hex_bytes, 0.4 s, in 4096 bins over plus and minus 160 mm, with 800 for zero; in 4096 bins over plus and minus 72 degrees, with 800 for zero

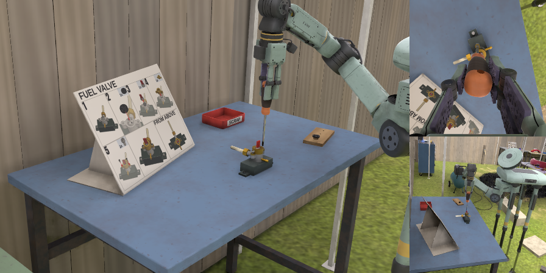R 197 389 1427, 0 100 0, 43 0 -90, 32. Base. Camera 631, 1 35 94, 100 -3 0

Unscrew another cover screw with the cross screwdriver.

8008008007FD802C3DFFF800800800
